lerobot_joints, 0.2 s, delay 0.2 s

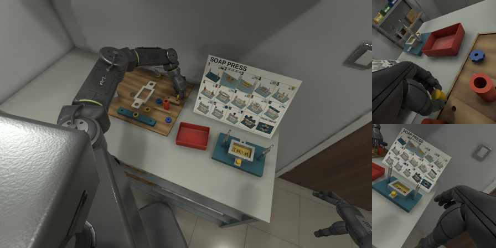R joints 62 54 -48 98 95 -67 -5, 542 -187 251, -10 26 -96, 72 68 12, 81, tips 13 -10 103, 18 89 104, 3 90 105, -11 90 102, -24 88 86. L joints 82 68 -110 54 143 -73 -107, 470 494 78, 0 0 -100, -23 97 0, 13, tips 13 -26 104, 21 -51 106, 5 -52 105, -8 -34 49, -18 -34 44. Torso joints 792. Base. Camera 187 -57 753, 29 47 -83, 88 -47 4
{"right_j1.pos": 61.8, "right_j2.pos": 54.3, "right_j3.pos": -48.5, "right_j4.pos": 98.0, "right_j5.pos": 94.8, "right_j6.pos": -67.5, "right_j7.pos": -4.6, "right_grip.pos": 100, "right_thumb_x.pos": 12.6, "right_thumb_y.pos": -10.3, "right_thumb_z.pos": 103.3, "right_index_x.pos": 17.7, "right_index_y.pos": 89.0, "right_index_z.pos": 104.3, "right_middle_x.pos": 3.3, "right_middle_y.pos": 89.5, "right_middle_z.pos": 105.3, "right_ring_x.pos": -10.5, "right_ring_y.pos": 89.9, "right_ring_z.pos": 102.2, "right_little_x.pos": -23.6, "right_little_y.pos": 87.9, "right_little_z.pos": 85.7, "left_j1.pos": 82.4, "left_j2.pos": 68.4, "left_j3.pos": -109.7, "left_j4.pos": 54.3, "left_j5.pos": 142.6, "left_j6.pos": -73.5, "left_j7.pos": -106.8, "left_grip.pos": 16, "left_thumb_x.pos": 12.7, "left_thumb_y.pos": -26.2, "left_thumb_z.pos": 104.3, "left_index_x.pos": 20.6, "left_index_y.pos": -51.3, "left_index_z.pos": 105.8, "left_middle_x.pos": 5.3, "left_middle_y.pos": -52.2, "left_middle_z.pos": 105.0, "left_ring_x.pos": -8.4, "left_ring_y.pos": -33.7, "left_ring_z.pos": 49.0, "left_little_x.pos": -18.2, "left_little_y.pos": -33.7, "left_little_z.pos": 43.8, "t1.pos": 792.4, "forward.pos": 0.0, "left.pos": 0.0, "turn_left.pos": 0.0}

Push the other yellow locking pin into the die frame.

{"right_j1.pos": 61.9, "right_j2.pos": 54.3, "right_j3.pos": -48.4, "right_j4.pos": 98.0, "right_j5.pos": 94.8, "right_j6.pos": -67.5, "right_j7.pos": -4.6, "right_grip.pos": 100, "right_thumb_x.pos": 12.5, "right_thumb_y.pos": -10.3, "right_thumb_z.pos": 103.3, "right_index_x.pos": 17.8, "right_index_y.pos": 89.0, "right_index_z.pos": 104.3, "right_middle_x.pos": 3.3, "right_middle_y.pos": 89.5, "right_middle_z.pos": 105.3, "right_ring_x.pos": -10.6, "right_ring_y.pos": 89.9, "right_ring_z.pos": 102.2, "right_little_x.pos": -23.7, "right_little_y.pos": 87.8, "right_little_z.pos": 85.8, "left_j1.pos": 89.1, "left_j2.pos": 71.6, "left_j3.pos": -113.2, "left_j4.pos": 69.8, "left_j5.pos": 139.2, "left_j6.pos": -61.7, "left_j7.pos": -90.6, "left_grip.pos": 0, "left_thumb_x.pos": 14.2, "left_thumb_y.pos": -35.2, "left_thumb_z.pos": 101.6, "left_index_x.pos": 18.7, "left_index_y.pos": -45.3, "left_index_z.pos": 103.8, "left_middle_x.pos": 5.1, "left_middle_y.pos": -49.1, "left_middle_z.pos": 104.0, "left_ring_x.pos": -8.3, "left_ring_y.pos": -35.4, "left_ring_z.pos": 47.5, "left_little_x.pos": -18.0, "left_little_y.pos": -34.6, "left_little_z.pos": 43.2, "t1.pos": 792.1, "forward.pos": 0.1, "left.pos": -0.1, "turn_left.pos": 0.0}
